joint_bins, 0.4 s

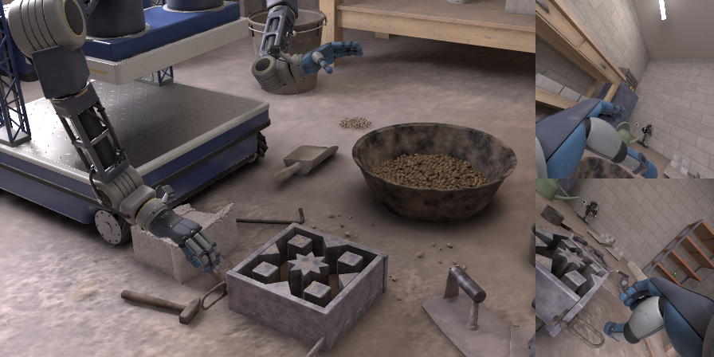R joints 58 91 12 98 -53 -57 -8, 624 -357 137, 42 13 -90, 91 -6 42, 39, tips 13 14 104, 18 66 105, 3 66 105, -10 67 102. L joints 88 108 26 126 -77 -94 13, 547 271 347, 96 -29 4, -25 -88 -41, 81, tips 13 10 103, 18 -89 104, 3 -89 105, -11 -90 102. Torso joints 79. Camera 1356 -1099 830, -54 71 -45, 80 59 -4

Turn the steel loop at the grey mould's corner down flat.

126 134 128 119 127 129 130 125 128 128 128 128 128 128 128 128 128 128 128 128 128 128 128 128 128 128 128 255 128 128 128 128 128 128 128 128 128 128 128 128 128
